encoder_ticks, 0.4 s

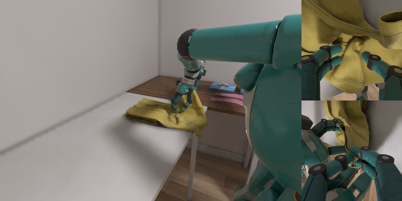R joints 51 83 -60 103 -49 53 -82, 415 -250 914, 5 70 -72, 5 -72 -69, 0, tips 0 -3 142, 12 4 145, -12 7 146. L joints 100 3 -98 67 -96 69 -38, 440 -140 837, 22 5 -97, -58 -80 -17, 34, tips 0 26 146, 12 -25 147, -12 -25 147. Torso joints 487. Base. Camera 158 694 1229, 44 -82 -37, -88 -48 -1
2631,2996,1370,3215,1485,2648,1115,0,0,-3,142,12,4,145,-12,7,146,3187,2077,937,2814,961,2828,1613,34,0,26,146,12,-25,147,-12,-25,147,487,0,0,2048

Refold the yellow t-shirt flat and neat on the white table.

2631,2996,1370,3215,1485,2648,1115,0,0,11,134,12,-8,139,-12,-8,138,3159,2077,937,2791,965,2798,1514,35,0,26,146,12,-26,147,-12,-25,147,487,0,0,2048
